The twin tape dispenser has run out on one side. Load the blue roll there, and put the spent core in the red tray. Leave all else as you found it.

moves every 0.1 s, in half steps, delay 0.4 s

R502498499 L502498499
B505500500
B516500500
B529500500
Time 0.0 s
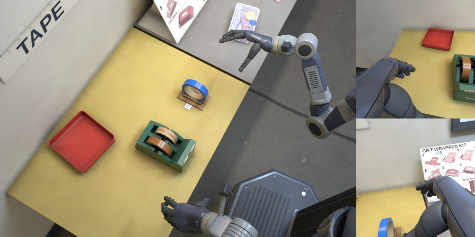C567 R557754420430565472444474579096t515488623i521606624m504606625r487607622l472604602e642784372 L518757297504587549600496500096t515512623i521394624m504394625r487393622l472396602e578772236

B539500500
B542500500
B536500499
R506498499 B524500499
B510500500
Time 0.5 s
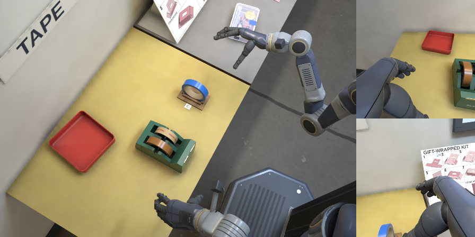C567 R550754423429565472445474579096t515488623i521606624m504606625r487607622l472604602e636784375 L510756300503587549600496501096t515512623i521394624m504394625r487393622l472396602e571772239

hold
hold
hold
hold
hold
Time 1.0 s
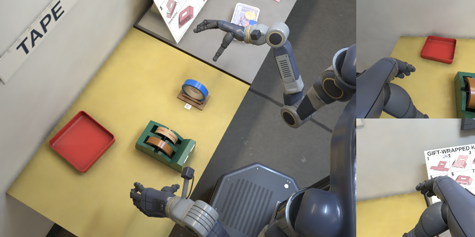C567 R536754430430565472444474579096t515488623i521606624m504606625r487607622l472604602e621784381 L496757306504587549600495500096t515512623i521394624m504394625r487393622l472396602e557772245

hold
hold
hold
hold
hold
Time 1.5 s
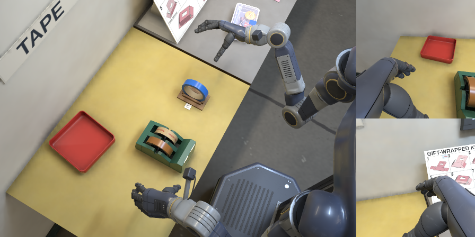C567 R536754430430565472444475579096t515488623i521606624m504606625r487607622l472604602e621784381 L496757306504587549600495500096t515512623i521394624m504394625r487393622l472396602e557772245

Lr500502500
Li501500500m501500500r500520501l501508504
Li502500500r501551487l503537506
Li502500500m502500500r502561457l507560486
Lr502539448l506551460
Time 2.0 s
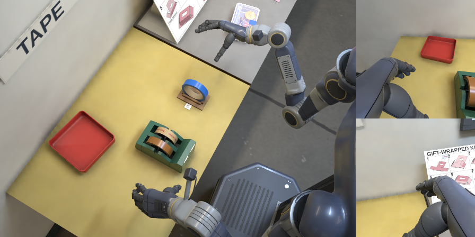C567 R536754430430565472445474579096t515488623i521606624m504606625r487607622l472604602e621784381 L497757306504587549600496500096t515512623i521394624m504394625r487393622l472396602e557772245

Lr502513465l506523456
Lr501501488l501503473
Ll500500490
Lr500499496l500500496
Ri499500500m500493500r500499500
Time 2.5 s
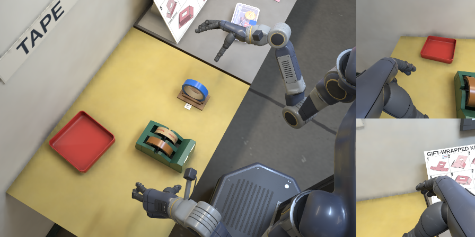C567 R536754430430565472445474579096t515488623i521606624m504606625r487607622l472604602e621784381 L497757306504587549600496500096t515512623i523394624m506394625r490460575l480461578e557772245

Ri497500500m500467494r500480501l501492504 Lr500500498
Ri495500500m501445473r501448487l503463506
Rm502451457r502439457l507440486
Ri497500500m501475462r502461448l506449460
Rr502488463l507477456
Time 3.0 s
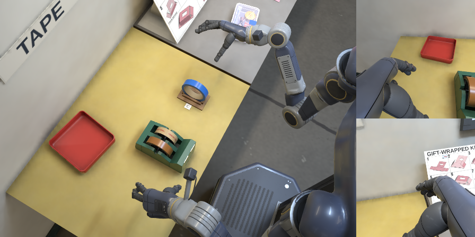C567 R536754430430565472445474579096t515488623i520606624m504600625r487605622l472604602e621784381 L497757306504587549600496500096t515512623i523394624m506394625r490460566l479461560e557772245

Rm501498493r501499489l501497473
Rm501499495r500500498l500500490
Rr500500498l499501497
R501500497499500498500t500501500r500501497l500500498 L502500504498502501500
R500500496496498497500t500503501i500497501l500500499 L503500510496502502500t500499500i500501500m500501500
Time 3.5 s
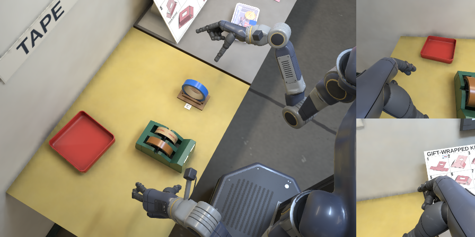C567 R536754430430565472445474579072t515488623i515605624m506544579r490540569l479539566e621784381 L497757306504587549600496500096t515512623i523394624m506394625r490460567l479461560e557772245

R500500491489496492500t500506502i500493502m500500499r500500498l500500499 L506502524492506506500
R497502486484494486500t500507501r500500499 L509504538487510509500i500502501
R494506480479492482500t500510502i500491502r500500499 L511506555481514512500t500499501i501501501m500502500
R493508479475492479500t500502500i500497500 L509508565478516514500t500498501i501502501m500503500
R492506477473490478500t500502499i500498499m500500501 L509510570476518515500
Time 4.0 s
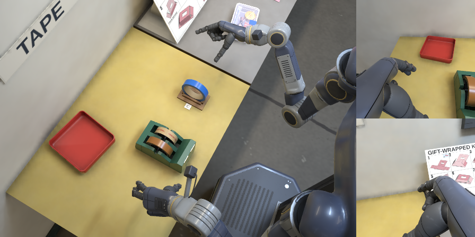C567 R536754429431566469443477579069t515490624i515603624m507543575r490541567l479539560e621784382 L497757307503588547600497499096t515512623i523395624m506394625r490460567l479461560e556772246

R492504477473490478500t500505499i500496499 L511510569477518517500t500497501i500502500m500503500e445472524
R495504478473490478500t500504501i500496501m499500500 L511512569477518517500t500494502i499502501m500503501r500500499e445470529
R495506478472490476500t500518501i501482501m500500497r500500498l501500498 L511512569477518517500t500497501i500501500m500503500e448470539
R494506476472490476500t500506500i500495500m500501500r500500501l501500500 L513510568476516515500t500495501i500502500m500503500e450468547
R494506476473490478500t500504499i500496499m500500501r500500501l500500501 L517508566476516515500t500488502i500506501m500506500r500500497l500500498e451466553
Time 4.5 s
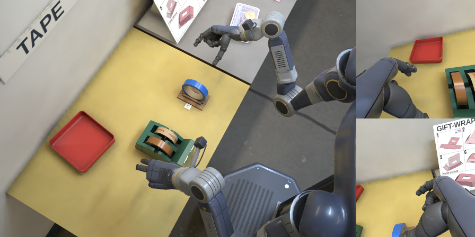C567 R535756422447568449436507576055t515498625i515594626m507543574r490540566l478539559e613781391 L499760324498596528598507483096t515510624i524398625m506397625r490460567l479461560e545767250

R494508476473490478500t499503499i499501499 L517510566479518516500t499500500i499500500m500501500r499500500l500499500e457468556
R494508476472490476500t500507499i500494499e478482527 L514514565481516515500t500494501i500504501m500505500r500499499l500499499
R491506475474490477500t500509500i500491500e486480530 L514520556483514511500t500505498i500500499m500498500r500500502l500500501
R491506475475490479500t500507499i500491499m500500499r500500499l500500499e493480531 L515526546489510508500t500499500i500501500m500502500r500500501
R494506476476492481500t500501500i500498500m500501500r499500500l501500500e502484530 L514530535494506505500t500490501i500505501m500506500r500500498l501500498
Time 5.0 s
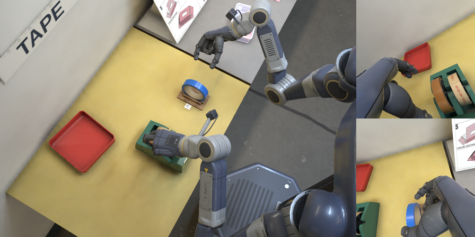C567 R533758415468561428434541564039t515510625i515583626m506543574r490540566l479539559e605776399 L501763342486599506592515465081t515499626i524403626m506404626r490460564l479461558e530758261

R499504480481494485500t500503500i500495500e508488528 L512528523t500503499i500499500m500498500r500500501l501500500
R500502487489496492500t500503500e504492516 L509518513500500500500i500498499r500500501
R498502492495498496500t500504500e499496507 L507510505
Rt500505499i500495499m500500499r501500500 Ll500500501
Rt500513497i501487497m500500497r501500497l500500498
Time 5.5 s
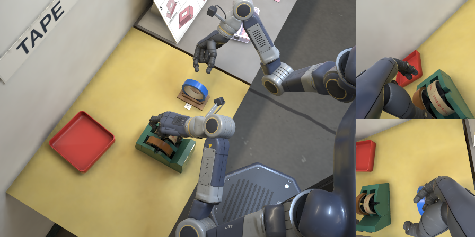C567 R532760408487547413441567545025t515519624i515574625m506544574r490540566l479539559e602771407 L504770356478598495587517454073t515495627i523406627m506408626r490460564l479461558e525754273

Rt500501500i500498500m500499500r501500500l500499500
Ri499505501r500500501l500500501
Rm500500502l500500501
hold
R503498496 L503498496
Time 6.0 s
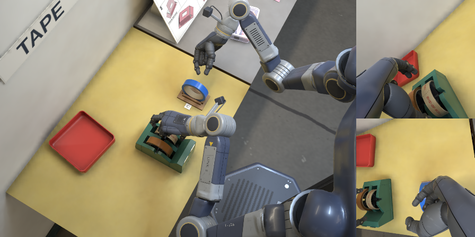C567 R532761407489544411443571541009t515529623i516562624m506544572r490540565l479539559e602771409 L505772357479598495587517454086t515504625i523403626m506402626r490460566l479461560e525755275

hold
R503498496
hold
hold
L498502501
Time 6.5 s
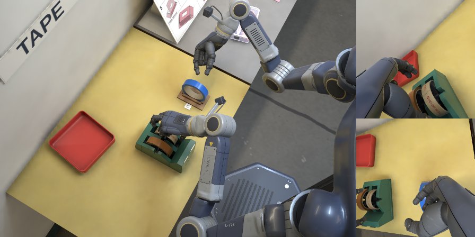C567 R532760406489544411443571542017t515524624i515570625m506544574r490540566l479539560e602771409 L505772357479598495587517454086t515504625i523403626m506402626r490460566l479461560e525755275

L497508504500502500500
L496520505
L496532505
L499540503
L503542501503502501500
L502536499
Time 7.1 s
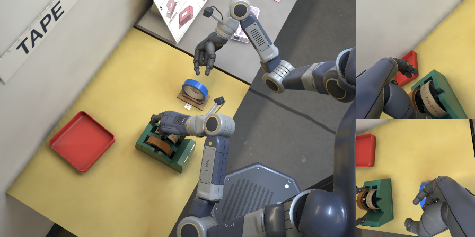C567 R532760406489544411443571542017t515524624i515570625m506544574r490540566l479539560e602771409 L504774357479598495587517453086t515504625i523403626m506402626r490460566l479461560e525755275

L501528497500500500500
L503520496
L503514496e502500495
L501508497
L500506500
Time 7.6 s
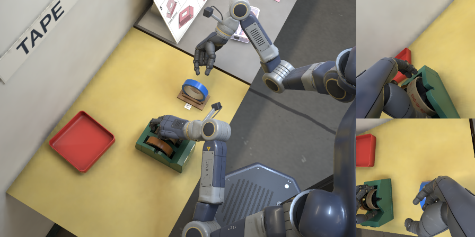C567 R532760406489544411443571542017t515524624i515570625m506544574r490540566l479539560e602771409 L504784358479598496586517453086t515504625i523403626m506402626r490460566l479461560e530760272

hold
hold
Lt500498500i500504500m500503500
Lt500497500m500504500
Lt500497500i501504500m500504500
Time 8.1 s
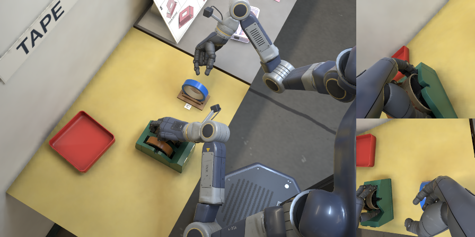C567 R532760406489544411443571542017t515524624i515570625m506544574r490540566l479539560e602771409 L503788358479598496587517453085t515503625i523403626m506402626r490460566l479461560e530761271

Lt500497500i501505500m500504500
Lt500497500i501501500m500504500
Li500502500m500501499
Lt500490501i500505501m500504500r500500498l500500498
Lt500483501i500509501m500507500r500500497
Lm500508500r500500497l501500497
Lt501484500i500510500m500509499r500500497
L502496499r500500497l501499497
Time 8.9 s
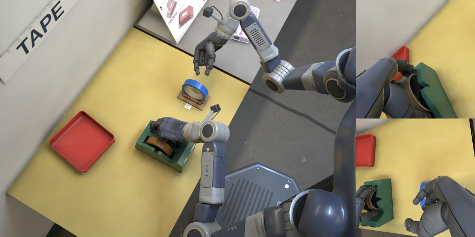C567 R532760406489544411443571542017t515524624i515570625m506544574r490540566l479539560e602771409 L503788358479598496587517453078t515500625i523407625m506407625r490460566l479461560e531761271

L501492497r500500497
L501486497r500500497l500500498
L501476497t500484500m500508500r500499497l500500498
L504462498
L502448499r500499498l500499498
